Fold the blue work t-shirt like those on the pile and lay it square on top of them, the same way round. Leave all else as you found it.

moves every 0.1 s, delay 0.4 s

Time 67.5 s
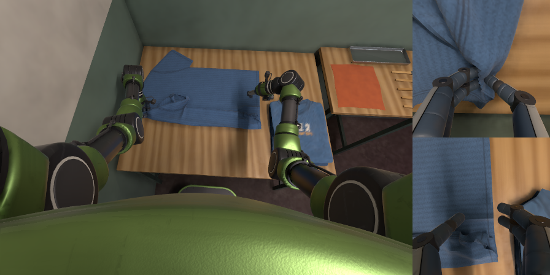C570 R567705378502595530600500494053t500464645i512534646m488534647e564644276 L419721365500600502486502401003t500513646i512493648m488493647e436634302

Lt500472485i500522487m500521488
hold
hold
hold
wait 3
L500498498502500500500
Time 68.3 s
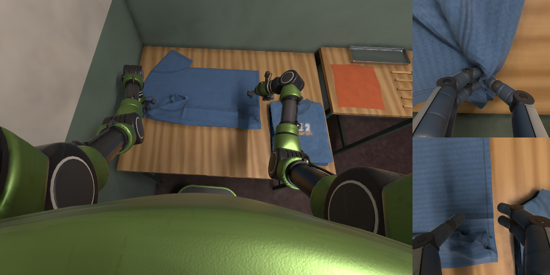C570 R567705378502595530600500494053t500464645i512534646m488534647e564644276 L419721365500600502486502401000t500511645i512496647m488496647e436634302

L499495496504500500500
L499493494506500500500
L499492493507500500500
L498492493508500500500
L498492492509500499500
L498494491509500499500
L498496491509500499500
L497497490508500500500
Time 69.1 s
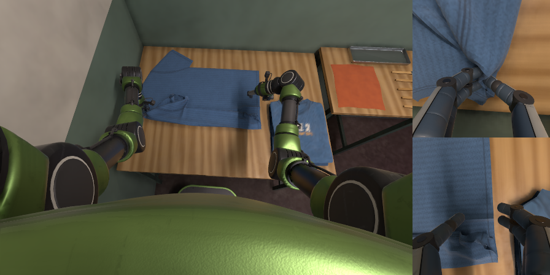C570 R567705378502595530600500494053t500464645i512534646m488534647e564644275 L419719364501600509486509401000t500510645i512496647m488497647e437640292

L498498490506500500500
L498500489
L498501489502500500500
L498503489
L498504489
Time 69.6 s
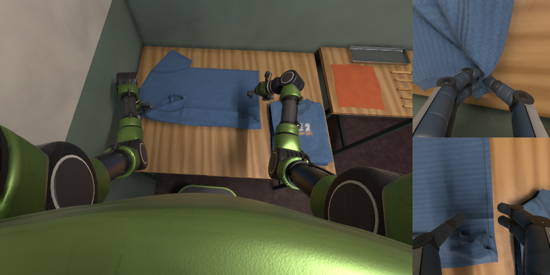C570 R567705378502595530600500494053t500464645i512534646m488534647e564644276 L418717360501597522486522404000t500510645i512496647m488497647e438645280

L499505489
L499505490
L499504491
L499504491
L500503494
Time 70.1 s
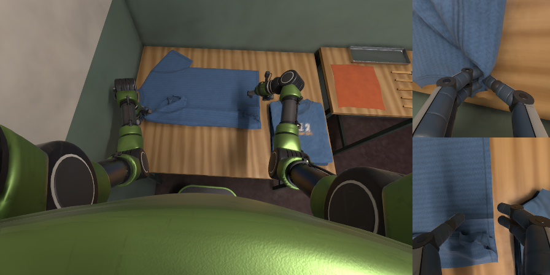C570 R567705378502595530600500494053t500464645i512534646m488534647e564644276 L417718356502597525486525404000t500510645i512496647m488497647e439647275

hold
L500500499
hold
hold
hold
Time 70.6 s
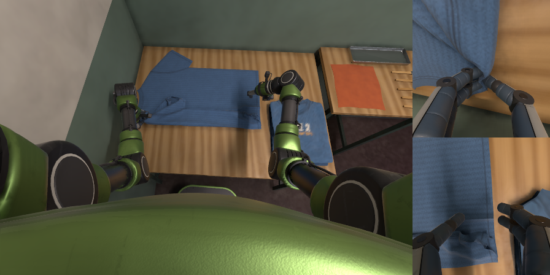C570 R567705378502595530600500494053t500464645i512534646m488534647e564644276 L417720353502597525486525404000t500510645i512496647m488497647e439648273

Rt500505500i500495500m500495500 Lt500479488i500517490m500516491
Lt500493495i500502496m500501496
Rt500505500i500495500m500495500 Lt500510500i500485499m500484500
Rt500505500i500495500m500495500 Lt500517501i500480500m500480500
Ri500498500m500497500 Lt500519502i500479500m500478501
Rt500511497i500492498m500491498 Lt500511502i500488501m500488501
Rt500504499i500497499m500497499 Lt500503500i500496500m500495500
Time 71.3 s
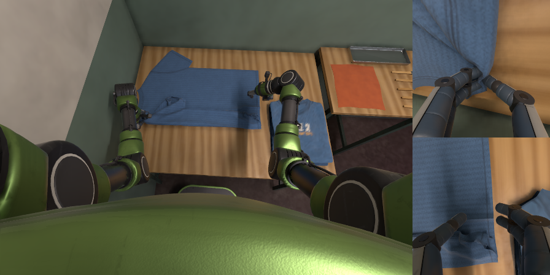C570 R567705378502595530600500494044t500469645i512530647m488530647e564644276 L417720353502597525486525404001t500510643i512493646m488493645e439648273

Rt500499500i500500501m500500501
Rt500496502m500503501 Lt500499500m500501500
Ri500502501
hold
hold
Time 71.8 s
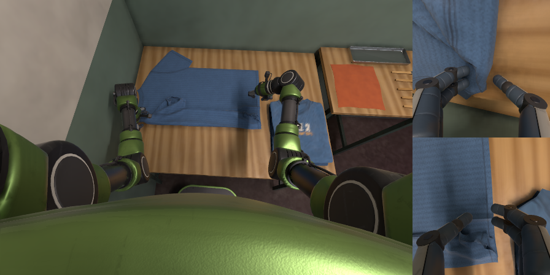C570 R567705378502595530600500494031t500476644i512524646m488524646e564644276 L417720353502597525486525404036t500527645i512474646m488474646e439648273

R500498500 L500498499
R499496502501500500500 L500496499501499500500
R498494504502500500500 L500494499503498499500
R497493505 L500493499504498499500
R497492505502500500500 L501492499504498499500
R497492505502500500500 L501491500504498499500
R496491506502500500500 L502490500504497499500
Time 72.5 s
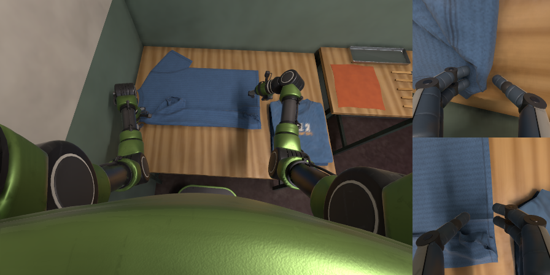C570 R567704379502595531600500494036t500473646i512526647m488526647e564644276 L417720353501597525487525404035t500527646i512474646m488475647e439648272

R495490506502500500500 L503489501504497498500
R495489507503500500500 L504489501504497498500
R495489507503500500500 L504488501505497498500
R495489508503500500500 L504487501506496499500
R494489508503500500500 L504486502506496499500
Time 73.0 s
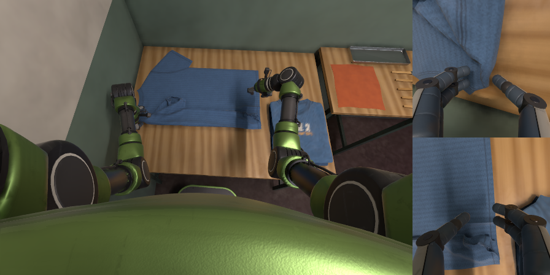C570 R565701382502594534600500494036t500473646i512526647m488526647e564643277 L417716353502595531491532406035t500527646i512474646m488475647e440649269

R494488508503500500500 L505485503506494497500
R494488509503500499500 L507485505506491494500
R495487510503500499500 L508484509507488492500
R495487510503500500500 L509483514508486491500
R495487509503500500500 L511481519508485490500
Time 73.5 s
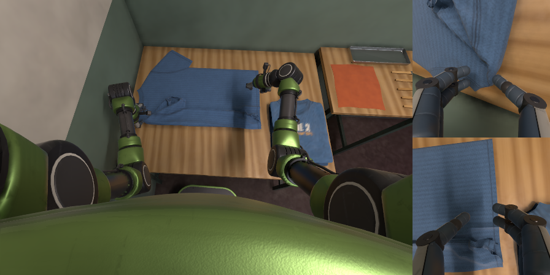C570 R562696386502593538600500494036t500473646i512526647m488526647e563643278 L419710355502592539497539408035t500527646i512474646m488475647e441650265

R494487508503500500500 L514481523508484490500
R494486509504500500500 L515480526508484490500
R494486509504500500500 L515481527509483489500
R494486509504500500500 L514481529509483489500
R494487509503500500500 L513481529508484488500
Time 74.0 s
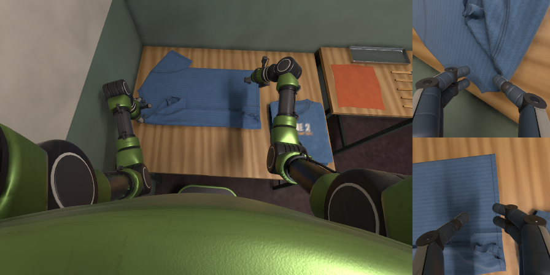C570 R560690391503591542600500494036t500473646i512526647m488526647e562642281 L423703361504586550521548415035t500527646i512474646m488475647e441650265

R493487510503500500500 L512480531507485487500
R493487510503500500500 L511480533507485486500
R493487510504500500500 L512480535506485486500
R493486510504500500500 L512480536506486486500
R493485509503500500500 L512480536506486486500
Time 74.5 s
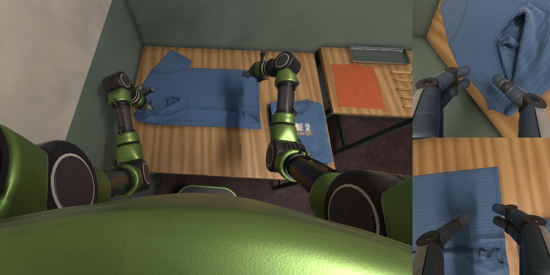C570 R557684395503588547600500494036t500473646i512526647m488526647e562641283 L430694375504579562551552431035t500527646i512474646m488475647e440649270

R493485509503500500500 L510480536506486486500
R493486509503500499500 L509480536506486487500
R494488508503500499500 L508481535506487487500
R494488508503500500500 L507482534505488487500
R495489508503500500500 L505481533504489487500
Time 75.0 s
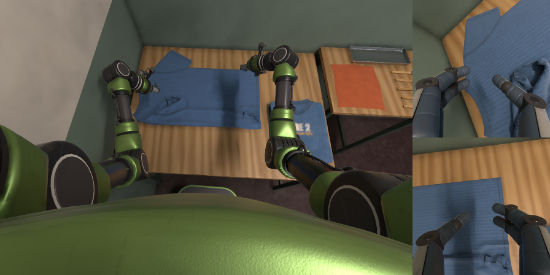C570 R554678400503586551600500494036t500473646i512526647m488526647e561640285 L435685391505572569575543450035t500527646i512474646m488475647e439646278

R495488509503500500500 L504482531502490488500
R495489508503500500500 L504484529502491489500
R494489507503500500500 L504485527502491489500
R495490506503500500500 L503485525502491490500
R495490506503500500500 L502485523502492490500
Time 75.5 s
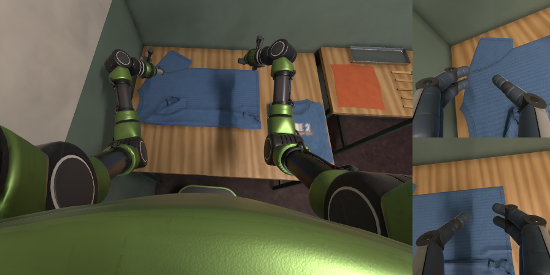C570 R551673405503583555600500494036t500473646i512526647m488526647e560638288 L438677408505566575591529469035t500527646i512474646m488475647e437642288

R496490506503500500500 L502485522502492491500
R497490506 L502486521502493491500
R497491506502500500500 L502487520501493492500
R497492506502500500500 L501488518501494493500
R497493505502500500500 L501490516501495493500
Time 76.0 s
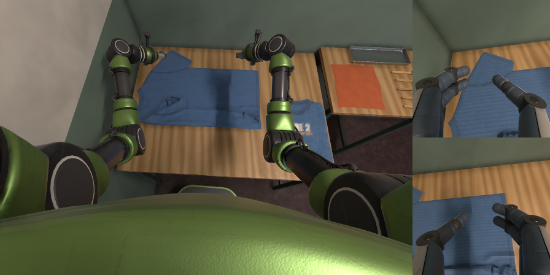C570 R549669409504581559600500494036t500473646i512526647m488526647e559637289 L439670420505564577598513483035t500527646i512474646m488475647e436638296

R498494503 L501492512501496495500
L501495506501498497500
L501497501501499499500
L500499499
hold
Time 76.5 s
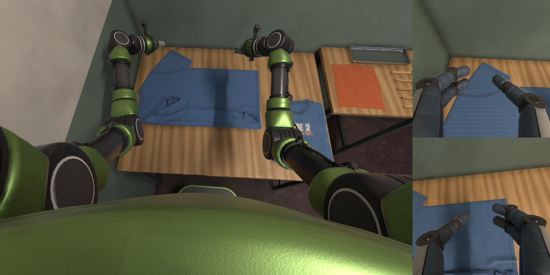C570 R547665412504579561600500494036t500473646i512526647m488526647e558636291 L440665430505562578600501493035t500527646i512474646m488475647e436634302

hold
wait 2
R500502499e500502502 L501502499e500502502
R500507499e500507502 L501507498e500507502
R500514499e500514502 L501514498e500514502
R501520499e500519502 L500520499e500519502
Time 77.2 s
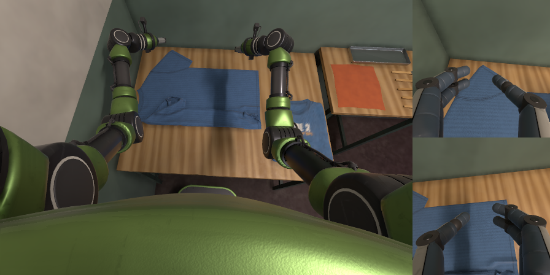C570 R547665412504579561600500494036t500473646i512526647m488526647e558636291 L440665431505561579600500494035t500527646i512474646m488475647e436633302

R501526499e500523501 L500526499e500522502
R501528499e500524501 L500528499e500523502
R500528499e500524501 L500528499e500523502
R500526498e500524501 L501526499e500523502
R500525498e500524501 L501524499e500523502
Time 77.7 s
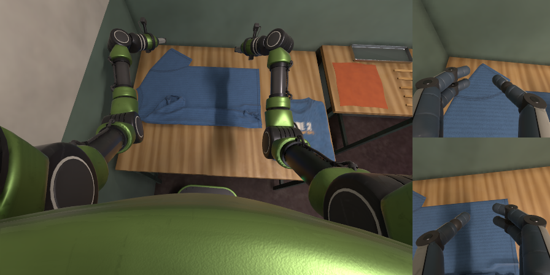C570 R547665412504579561600500494036t500473646i512526647m488526647e558637291 L440665431505561579600500494035t500527646i512474646m488475647e436635302

R500524499e500524502 L501523499e500523502
R500524499e500524502 L500524498e500524502
R500523499e500524502 L500522499e500524502
R501524499e500524502 L500524499e500524502
R501524499e500524502 L500524499e500524502
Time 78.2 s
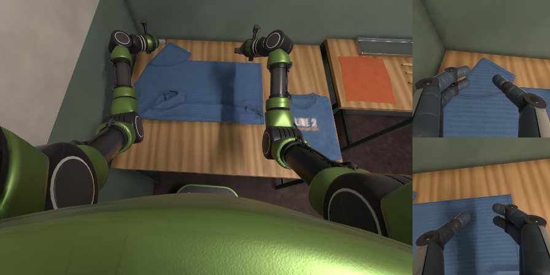C570 R547666412504579561600500494036t500473646i512526647m488526647e558637291 L440666431505561579600500494035t500527646i512474646m488475647e436635302

R501524499e500524502 L501524498e500524502
R500524499e500524502 L501523499e500524502
R500524499e500524502 L501524499e500524502
R500524499e500524502 L500524499e500524502
R500524499e500524502 L500524499e500524502
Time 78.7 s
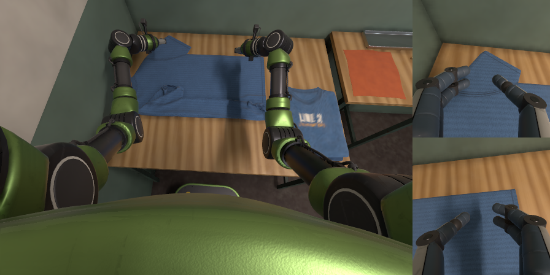C570 R547666412504579561600500494036t500473646i512526647m488526647e558637291 L440666431505561579600500494035t500527646i512474646m488475647e436635302

R500521499e500524502 L500521499e500524502
R500516499e500522502 L500516499e500522502
R500509499 L500508499e500514502
hold
hold
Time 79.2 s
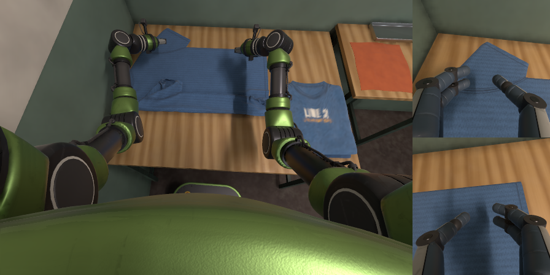C570 R547666412504579561600500494036t500473646i512526647m488526647e558637291 L440666431505561579600500494035t500527646i512474646m488475647e436635302

hold
hold
R501500499 B501500499
B507500494
L501500499 B519501484
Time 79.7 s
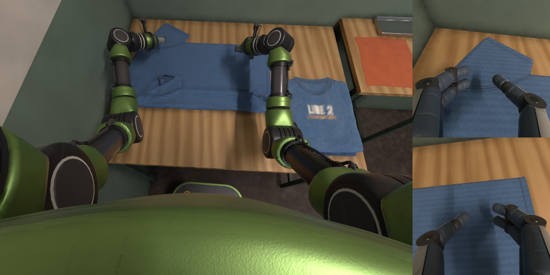C570 R547664412504579561600500494036t500473646i512526647m488526647e558636292 L440664431505561579600500494035t500527646i512474646m488475647e436633303

B531502475
B538503470
B538502470
B533502473
B522501481
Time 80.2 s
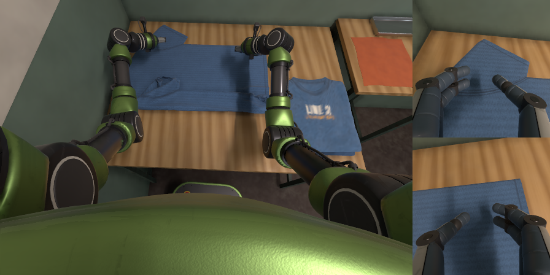C570 R547663414504579562600500494036t500473646i512526647m488526647e559636296 L440663432505561579600500494035t500527646i512474646m488475647e437633308

B509500492
hold
hold
hold
hold
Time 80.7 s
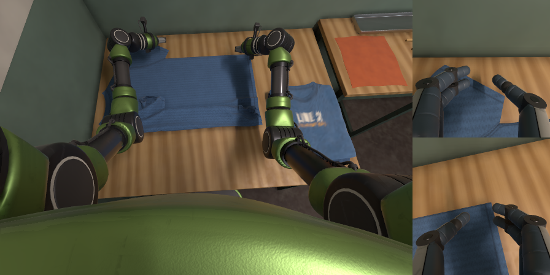C570 R547665411504579561600500494036t500473646i512526647m488526647e558636289 L440665429505562579600500494035t500527646i512474646m488475647e436634300

hold
hold
hold
hold
hold
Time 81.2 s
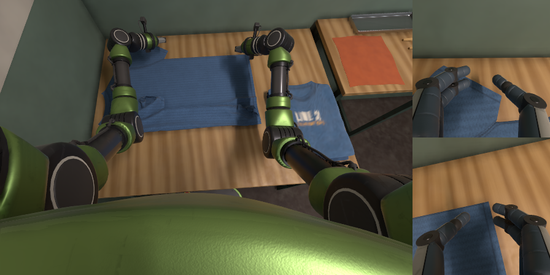C570 R547664412504579561600500494036t500473646i512526647m488526647e558636292 L440665431505561579600500494035t500527646i512474646m488475647e436633303

hold
hold
R500501500500498499500 L497500500500500501500
R499502501499496499500 L492502501499500502500
R499503503499495498500 L488503503499500503500
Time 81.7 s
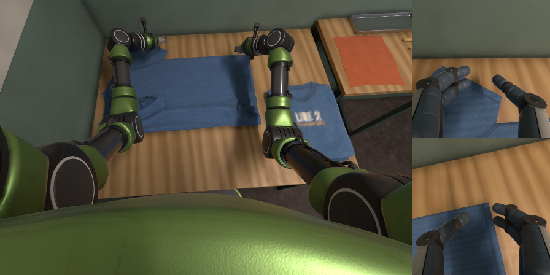C570 R547664412504579561600500494036t500473646i512526647m488526647e558636292 L440664431505561579600500494035t500527646i512474646m488475647e436633303

R498504505498494497500 L485505505498501504500
R498506505498493497500 L483505506498501504500
R497506505498492497500 L482506505498501504500
R498506505498492497500 L482507505498500504500
R498506506498492496500 L482506505498500505500
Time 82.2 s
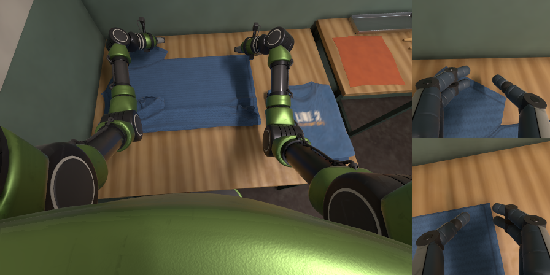C570 R547665413502580560600498498036t500473646i512526647m488526647e559634294 L437666432503562578600502494035t500527646i512474646m488475647e434632305

R498506506498492496500 L482506505498500505500
R498506506497491496500 L483505505498501505500
R498505505498492497500 L484505505498501504500
R498504504498493497500 L485504505499500504500
R498505503498494498500 L487504504499500503500
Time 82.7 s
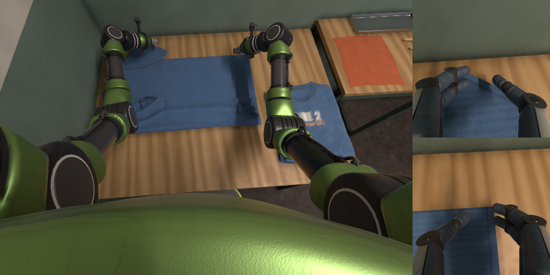C570 R545669416500582558599493511036t500473646i512526647m488526647e559630300 L429669435500565576599509493035t500527646i512474646m488475647e431627310

R499503503499495498500 L489503503499500503500
R500506502499497499500 L493505501
R500508500 L497508499
R500509499 L499509498
R500507498 L500507499
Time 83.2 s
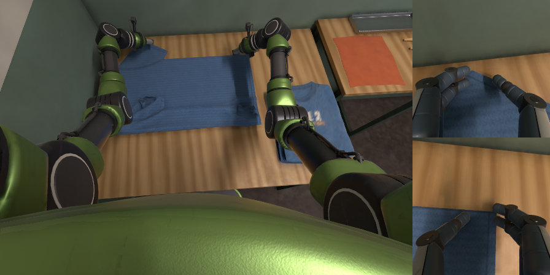C570 R544671419497584555597489523036t500473646i512526647m488526647e559624306 L422672438496566575599515492035t500527646i512474646m488475647e428622314

R501505498 L500504499
R501503498 L501502499
R501502499
hold
hold
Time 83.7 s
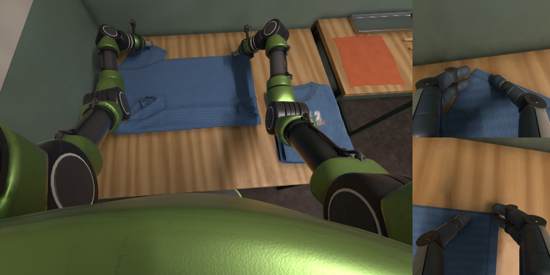C570 R544675419497584554596488524036t500473646i512526647m488526647e559624306 L420676438495567574598516492035t500527646i512474646m488475647e427620315

hold
R498501498500498499500t500506500i500495500m500495500 L501501499500501502500t500495500i500504500m500505500
R496501498500497498500 L501501498499503503500
R495502498500496497500i500495500m500495500 L501501498499503504500t500495500i500504500m500505500
R496501498500496497500t500506500i500494500m500495500 L500501498499503504500t500495500i500504500m500505500
R496501498500495497500t500505500i500495500m500495500 L500501499500503504500t500496500i500504500m500505500
